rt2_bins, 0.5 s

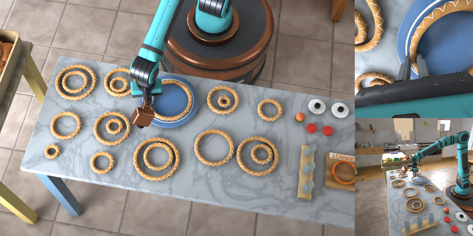R 732 -73 28, 0 0 -100, -42 91 0, 15. Camera 1485 315 1620, -41 -15 -90, -33 95 -1

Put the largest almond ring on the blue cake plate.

0 128 127 128 128 128 128 191
